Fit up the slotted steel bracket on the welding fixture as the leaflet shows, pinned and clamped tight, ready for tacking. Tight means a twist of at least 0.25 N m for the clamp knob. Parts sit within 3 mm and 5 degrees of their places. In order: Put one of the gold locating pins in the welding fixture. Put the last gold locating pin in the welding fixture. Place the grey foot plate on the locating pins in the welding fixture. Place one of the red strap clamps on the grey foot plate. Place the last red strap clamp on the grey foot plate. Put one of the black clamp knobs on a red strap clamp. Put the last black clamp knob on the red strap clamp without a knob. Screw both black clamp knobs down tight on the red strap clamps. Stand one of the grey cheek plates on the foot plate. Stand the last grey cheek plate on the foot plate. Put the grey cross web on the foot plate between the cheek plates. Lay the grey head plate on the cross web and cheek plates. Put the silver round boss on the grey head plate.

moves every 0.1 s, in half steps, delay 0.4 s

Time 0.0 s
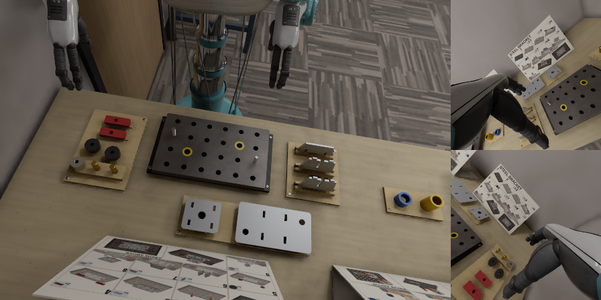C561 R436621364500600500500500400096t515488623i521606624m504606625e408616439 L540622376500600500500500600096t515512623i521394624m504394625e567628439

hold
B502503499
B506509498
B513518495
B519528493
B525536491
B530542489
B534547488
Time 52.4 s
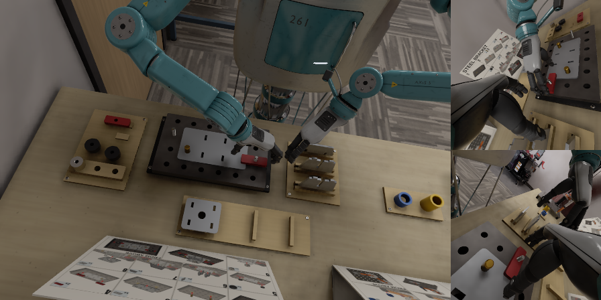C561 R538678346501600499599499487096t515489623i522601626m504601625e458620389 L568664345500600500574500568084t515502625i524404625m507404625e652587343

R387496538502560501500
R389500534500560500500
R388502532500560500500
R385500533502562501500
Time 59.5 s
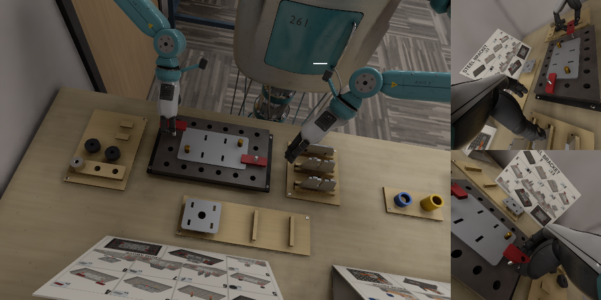C561 R480676366500600500488500401021t515527624i521562626m504563625e435591432 L568664345500600500574500568084t515502625i524404625m507404625e652588343

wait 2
R498502499497502497500
R498504499496504494500
R500504500496502494500
R500502500
R499506502
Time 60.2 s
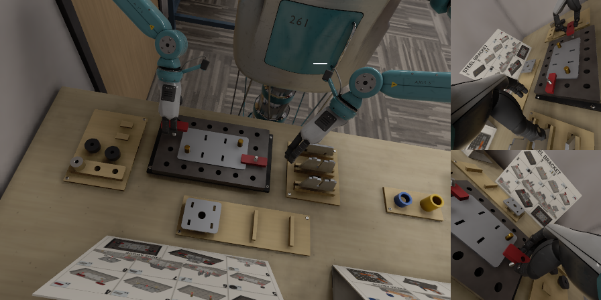C561 R481677366500600500488500401021t515527624i521562626m504563625e435592432 L568664345500600500574500568084t515502625i524404625m507404625e652588343

R499514502
R500526500
R500534500
R500532500
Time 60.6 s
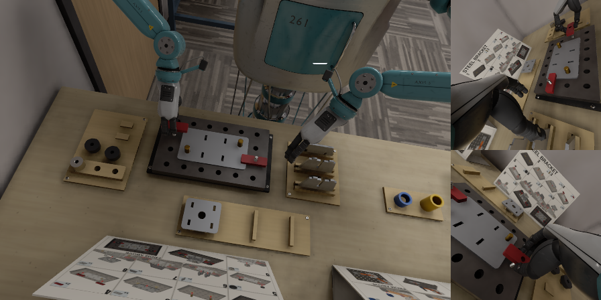C561 R481678366503600498487498401021t515527624i521562626m504563625e435592432 L568664345500600500574500568084t515502625i524404625m507404625e652588343

R498522499
R498512499
hold
hold
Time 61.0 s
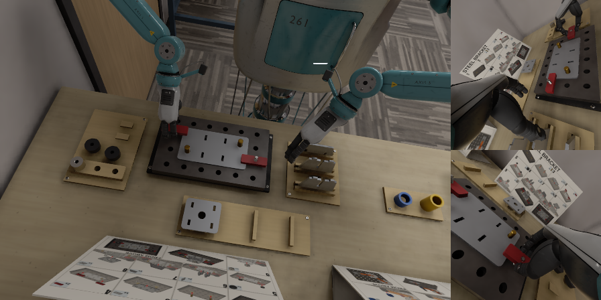C561 R480683366503600498487498401021t515527624i521562626m504563625e435595431 L568664345500600500574500568084t515502625i524404625m507404625e652588343

hold
hold
Rt501508498i500494498m500497499
Rt501500500i500499500m500499500
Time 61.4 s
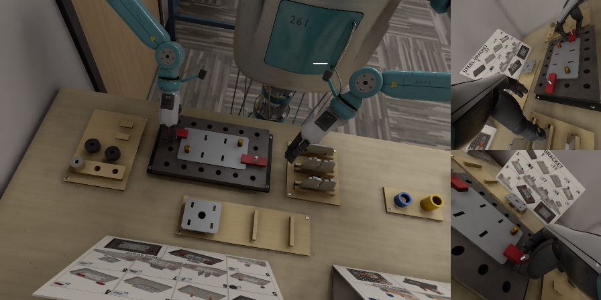C561 R480686366503600498486498401021t515527624i521562626m504563625e435597430 L568664345500600500574500568084t515502625i524404625m507404625e652588343

Rt500499500i500501500m500501500
Rt500499500i500502500m500502500
Rt500499500i500502500m500503500
Rt500498500i500503500m500503500
Rt500492500i500511500m500508500
Rt500488500i500515499m500513500
Rt500488500i500514499m500514500
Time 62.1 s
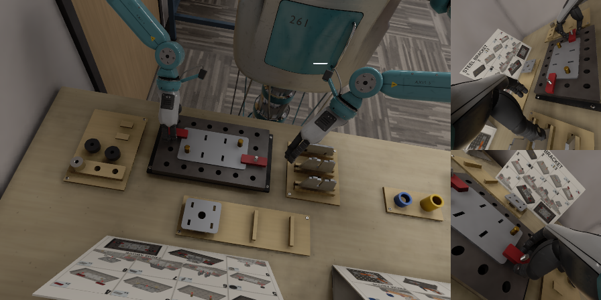C561 R480686366503600498487498401025t515524625i521564626m504565625e435597430 L568664345500600500574500568084t515502625i524404625m507404625e652588343

Rt500494500
hold
hold
hold
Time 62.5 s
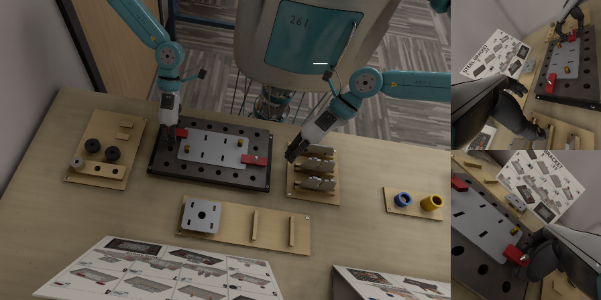C561 R480686366503600498487498401046t515515625i521577626m504576626e435597430 L568664345500600500574500568084t515502625i524404625m507404625e652588343

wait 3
R503492499 L499496502e510518506
R503478499e502486505 L499482502e528546520
R502462501e502474512 L500464500e536556534
R501452503e502466516 L502452501e533550542
R500446500e503462514 L500448500e524540542
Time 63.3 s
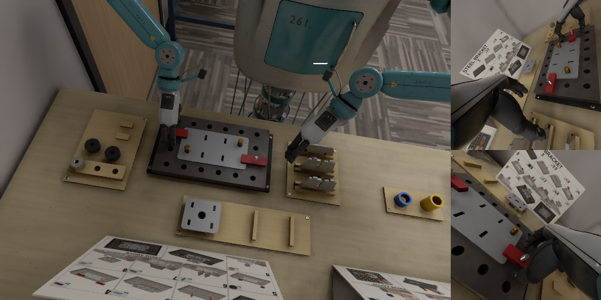C561 R480686366503600498487498401056t515511625i521582625m504583626e435597430 L568664345500600500574500568084t515502625i524404625m507404625e652588343

R498452499e502464512 L500452500e515534543
R498462499e504472510 L501464498e508532544
R500480500e506486511 L501480498e503538545
L500494500e500534532
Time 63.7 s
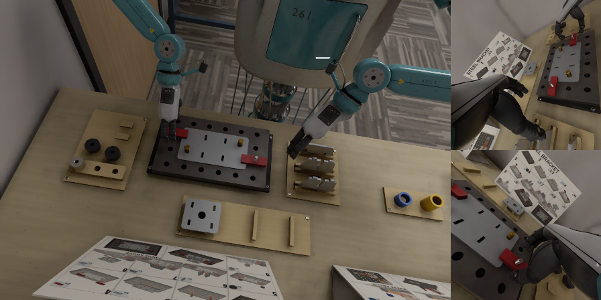C561 R481678366503600498487498401056t515511625i521582625m504583626e436592432 L568657346500600500574500568084t515502625i524404625m507404625e658597349

Le498520514
hold
hold
R500498500
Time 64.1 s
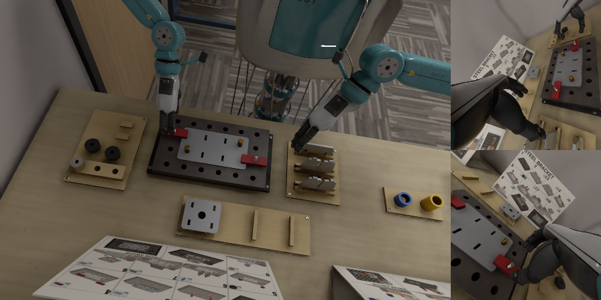C561 R480670366504600498486498401056t515511625i521582625m504583626e436586435 L568649345500600501574500568084t515502625i524404625m507404625e660604358

R496498498500504500500
R488500493502512501500
R475504487502524501500
R460506481502538501500
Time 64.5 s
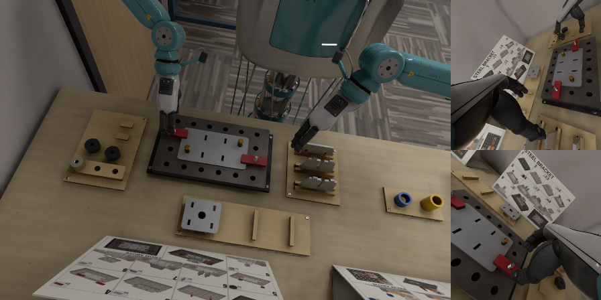C561 R481671365504600498487498401056t515511625i521582625m504583626e437586435 L568650345500600500574500568084t515502625i524404625m507404625e660606360

R447506476502550501500
R438504472501558503500
R434502466503562503500
R432502466503564503500
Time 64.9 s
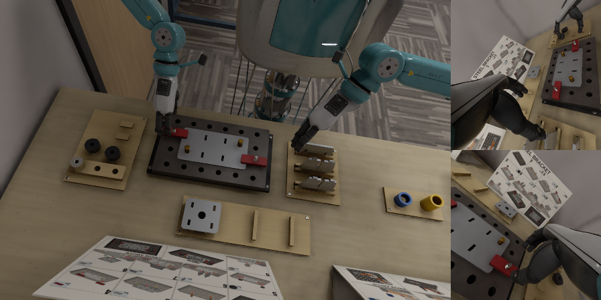C561 R478671364503600498478499402056t515511625i521582625m504583626e437587435 L568650345500600500574500568084t515502625i524404625m507404625e660606360

R431504463503566503500
R428512464501566503500
R426520465501562503500
R426534470501554503500
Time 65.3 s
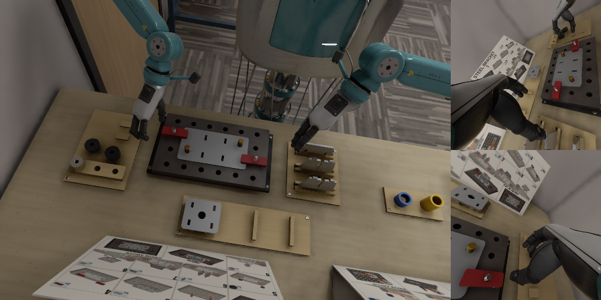C561 R466672359502600499442500419056t515511625i521582625m504583626e439593433 L568649346500600500574500568084t515502625i524404625m507404625e660606360

R432542476499544502500
R448538485499530502500
R464526492499518502500
R480514496499510502500
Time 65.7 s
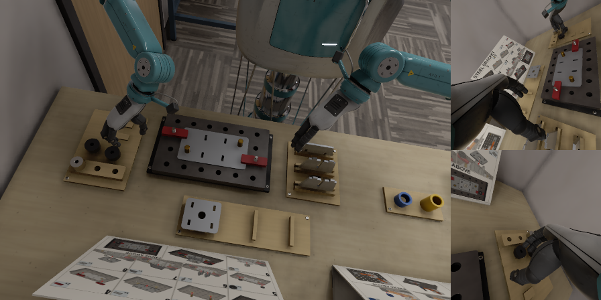C561 R450674351500600500411500454056t515511625i521582625m504583626e443603426 L568649346500600500574500568084t515502625i524404625m507404625e660606360

R490508498
hold
R500500500500500500500
hold
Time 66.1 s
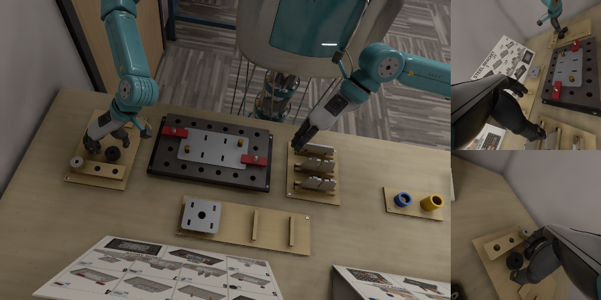C561 R439682348500600500403500477056t515511625i521582625m504583626e448610421 L568649345500600500574500568084t515502625i524404625m507404625e660606360

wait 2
R500516500
R501530503
R502536501
R501530498498498499500
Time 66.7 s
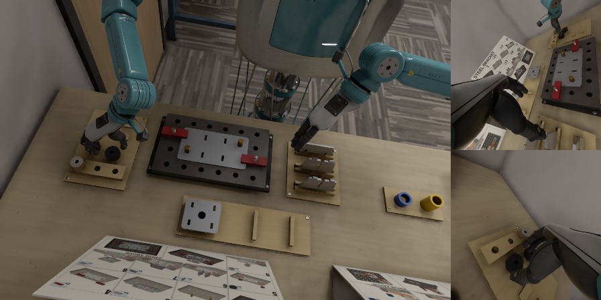C561 R438683347500600500402500479056t515511625i521582625m504583626e448610421 L568649346500600500574500568084t515502625i524404625m507404625e660606360

R502518496
R501506498500500500500
R500500500
hold
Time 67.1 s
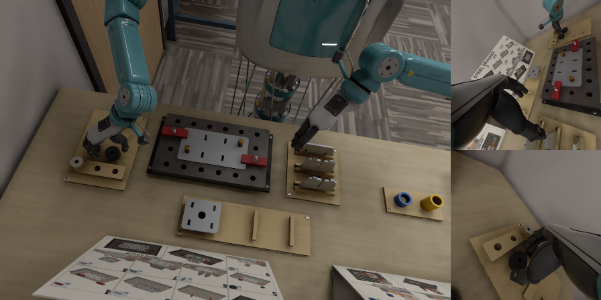C561 R438687348500600500402500479056t515511625i521582625m504583626e450613420 L568649346500600500574500568084t515502625i524404625m507404625e660606360

hold
hold
hold
hold
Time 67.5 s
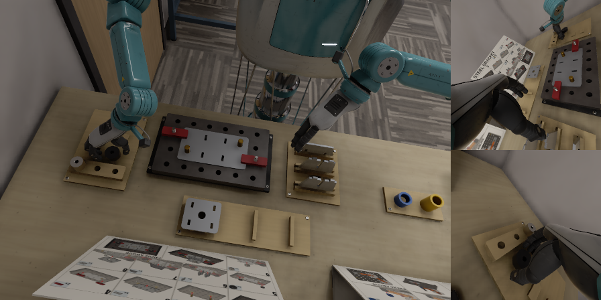C561 R438690347500600500402500478056t515511625i521582625m504583626e451614420 L568649345500600500574500568084t515502625i524404625m507404625e660606360

hold
Rt500506500i500494500m500494500
Rt500512500i500489500m500489500
Rt500512500i500488500m500488500
Rt500511500i500488500m500488500
Rt500502499i500499499m500499499
Rt501516496i499492498m500496498
Rt503531490i499484495m500492496
Rt503535487i499479493m500488496
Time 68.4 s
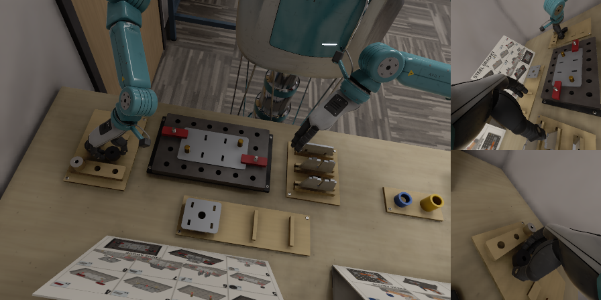C561 R438690347500600500402500478037t515521625i521573625m504573626e451614420 L568649346500600500574500568084t515502625i524404625m507404625e660606360

Ri499478493
Rt503535487i499476492m501485495
R499490502
R497472501e486480503
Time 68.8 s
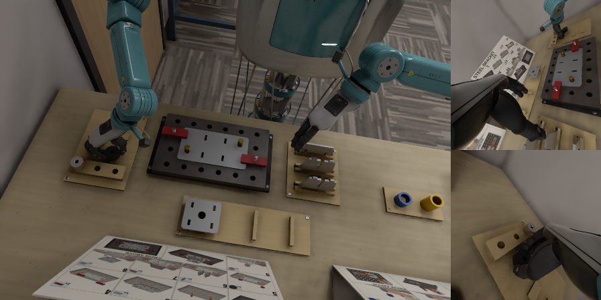C561 R438690347500600500402500478033t516523624i521571625m504572625e451614420 L568649345500600500574500568084t515502625i524404625m507404625e660606360

R497460501
R498454499
R498462499
R500478500
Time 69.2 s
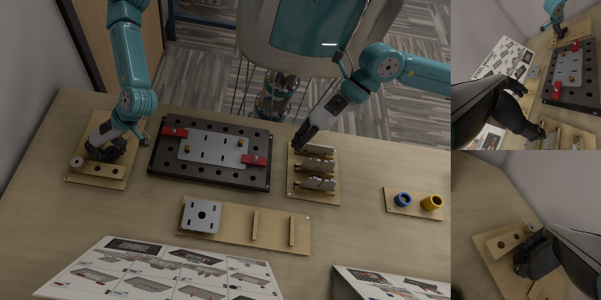C561 R438689347500600500402500478032t516524624i522570625m504571625e451613420 L568649345500600500574500568084t515502625i524404625m507404625e660606360

R501492503
hold
hold
hold
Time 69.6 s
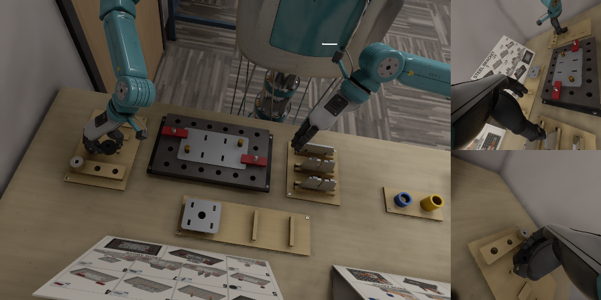C561 R438681347500600500402500478032t515524624i522570625m504571625e447609421 L568649346500600500574500568084t515502625i524404625m507404625e660606360

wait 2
R508474497500498500500
R521450496500494500500
R552452495500486500500
R583470497500476500500
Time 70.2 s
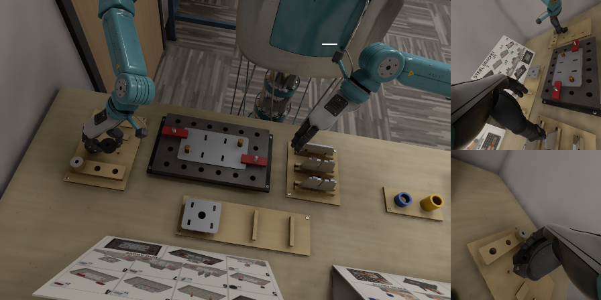C561 R438680348500600500402500478032t515524624i522570625m504571625e447608421 L568649346500600500574500568084t515502625i524404625m507404625e660606360

R606488500500470500500
R617498500500466500500e515522489
R625502502500464500500e520528482
R626498500501462498500
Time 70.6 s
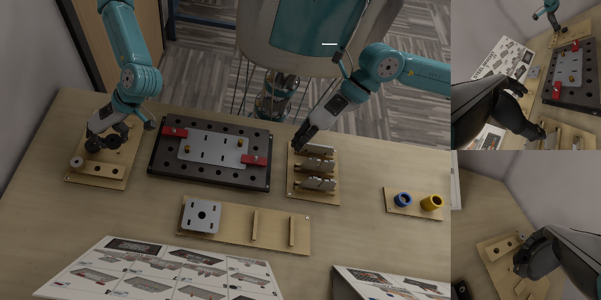C561 R445672347500600500404500471032t515524624i522570625m504571625e446606422 L568649346500600500574500568084t515502625i524404625m507404625e660606360

R626498500503464499500
R624498497500464500500
R627502496500464500500
R630504495500464500500e553538461
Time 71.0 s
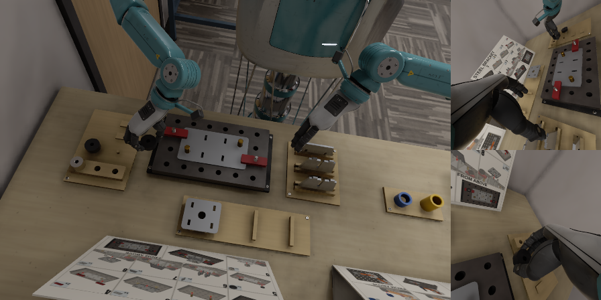C561 R470671347499600499414499449032t515524624i522569625m504571625e449610420 L568650346500600500574500568084t515502625i524404625m507404625e660606360

R630502495501464498500e554532457
R625500495501462498500e556530458
R619498495500462500500e557528461
R613496494500464500500e557522461
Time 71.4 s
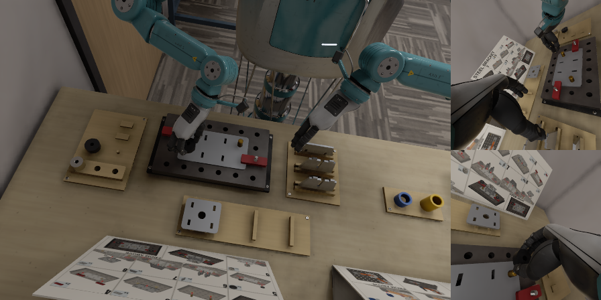C561 R496671347499600500431500428032t515524624i522569625m504571625e457619414 L568649346500600500574500568084t515502625i524404625m507404625e660606360

R604498495501468498500e556516465
R594504498501472498500e553514472
R566512501500480500500e539512484
R539518501500488500500e523508492
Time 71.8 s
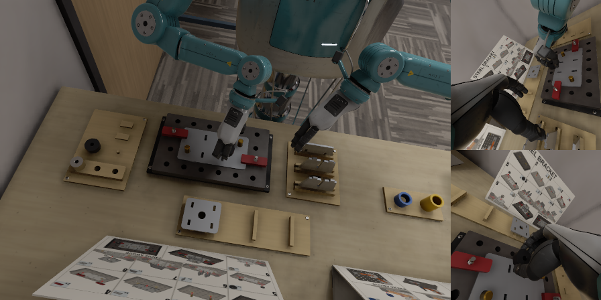C561 R522671345499600500452499412032t515524624i522569625m504571625e469626405 L568650346500600500574500568084t515502625i524404625m507404625e660606360

R517516501
R507508499
hold
hold
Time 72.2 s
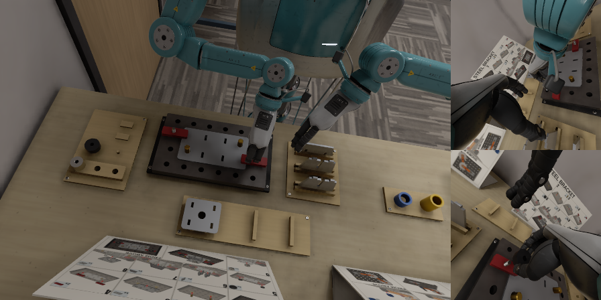C561 R539672345499600500468500405032t515524624i522569625m504571625e480629399 L568650345500600500574500568084t515502625i524404625m507404625e660606360

hold
hold
hold
R503502503
R507504505
